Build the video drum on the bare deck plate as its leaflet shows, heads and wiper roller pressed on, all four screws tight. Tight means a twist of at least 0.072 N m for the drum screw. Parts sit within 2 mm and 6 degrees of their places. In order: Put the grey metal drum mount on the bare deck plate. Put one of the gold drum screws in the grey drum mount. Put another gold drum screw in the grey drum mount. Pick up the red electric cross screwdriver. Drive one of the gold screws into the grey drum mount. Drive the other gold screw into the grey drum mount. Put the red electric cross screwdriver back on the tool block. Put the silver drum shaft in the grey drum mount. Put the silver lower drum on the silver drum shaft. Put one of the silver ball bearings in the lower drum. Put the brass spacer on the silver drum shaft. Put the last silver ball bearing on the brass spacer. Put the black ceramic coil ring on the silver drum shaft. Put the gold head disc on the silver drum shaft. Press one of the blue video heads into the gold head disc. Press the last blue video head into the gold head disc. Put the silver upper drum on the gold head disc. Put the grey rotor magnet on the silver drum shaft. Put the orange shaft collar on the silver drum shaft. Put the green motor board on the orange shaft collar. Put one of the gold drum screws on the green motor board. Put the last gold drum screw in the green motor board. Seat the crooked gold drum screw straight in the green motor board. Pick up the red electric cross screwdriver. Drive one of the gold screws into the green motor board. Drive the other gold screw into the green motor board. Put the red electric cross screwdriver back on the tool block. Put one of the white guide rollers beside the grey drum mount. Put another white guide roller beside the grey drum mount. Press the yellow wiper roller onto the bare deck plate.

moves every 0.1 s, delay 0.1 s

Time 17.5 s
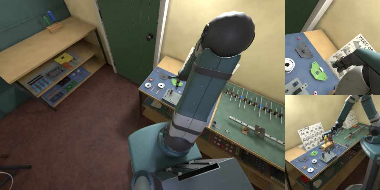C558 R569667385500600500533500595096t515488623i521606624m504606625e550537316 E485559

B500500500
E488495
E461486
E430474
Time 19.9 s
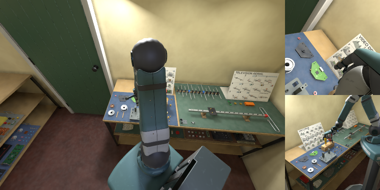C548 R491669397500600500484500599072t515488623i516606624m506543576e507540327 E457549

R493499510499499500500
R487498518497498499500
R482497526496497499500
R478497533496496499500
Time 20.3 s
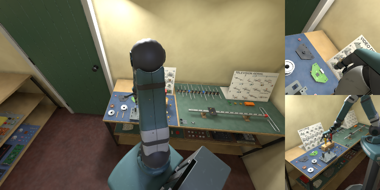C548 R487669402500600497482503598072t515488623i516606624m506543574e505542330 E457549

R474496538495496499500
R472496541495496499500
R472496541495497499500
R471495540495497499500
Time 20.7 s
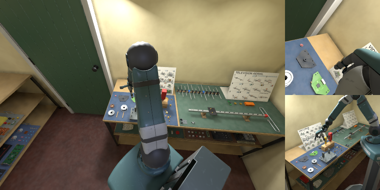C548 R477667418503599490476511597072t515488623i516606624m506543574e500549339 E457549

R471495540495497499500
R472496540495497499500
R472496541495497499500
R474496538496497499500
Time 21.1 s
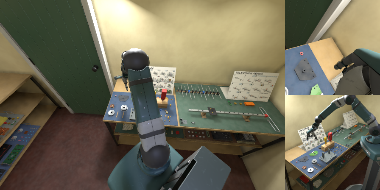C548 R465665435506598481472520594072t515488623i516606624m506543574e494561350 E457549

R477497533497498499500
R482497526498499499500
R487497519499499500500
R492498512500499500500
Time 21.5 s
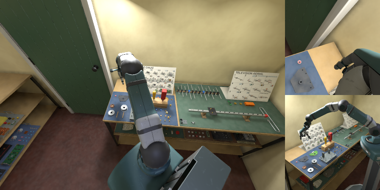C548 R456664448508597476470526592072t515488623i516606624m506543574e490575358 E457549

hold
R499500501500500500500
hold
hold
